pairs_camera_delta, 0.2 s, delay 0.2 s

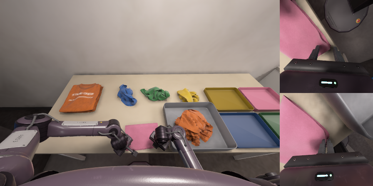R 115 346 672, 1 64 77, 76 50 -42, 5. L -90 359 662, 6 59 81, -63 65 -43, 47. Base. Head 0 50. Camera 761, -1 -64 -77

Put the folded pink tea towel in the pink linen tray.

R: position x=+0 y=+0 z=+0 grip=+2 | L: position x=+1 y=+1 z=+0 | base forward=+0 left=+0 turn_left=+0.0
